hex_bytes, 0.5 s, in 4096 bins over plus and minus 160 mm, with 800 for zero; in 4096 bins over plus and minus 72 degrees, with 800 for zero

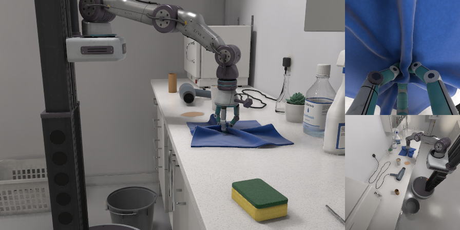R 167 303 1020, 0 100 0, -99 0 -11, 3, tips 0 -6 124, 8 5 124, -9 5 116. Camera 1178, 0 24 97, 100 1 0

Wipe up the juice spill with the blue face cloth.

7DE802712800800800BAF8008177EF80080080080F7FF7EF
